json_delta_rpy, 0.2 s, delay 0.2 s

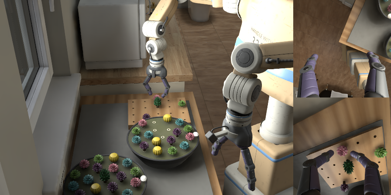R 231 -509 76, 0 0 -100, -65 76 0, 43, tips 0 -30 146, 0 30 146. L 419 232 299, 0 0 -100, 0 -100 0, 126, tips 0 75 146, 0 -74 147. Base. Camera 956 805 982, -39 -76 -53, -88 47 -2

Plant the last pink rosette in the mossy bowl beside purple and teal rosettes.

{"right": {"position": {"x": 1.0, "y": 0.1, "z": -6.4}}}
